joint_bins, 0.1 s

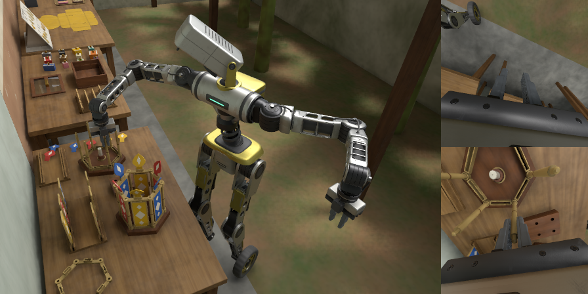R joints 37 80 -48 100 80 -81 -46, 378 -447 185, 0 0 -100, -89 45 0, 11. L joints 81 113 -73 94 94 -98 -33, 219 612 342, 0 0 -100, 26 97 0, 27. Torso joints 474. Base. Camera 1058 740 1233, -62 -46 -63, -63 77 5

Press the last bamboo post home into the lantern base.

128 127 128 128 128 128 128 0 128 128 128 128 128 128 128 63 128 128 128 128
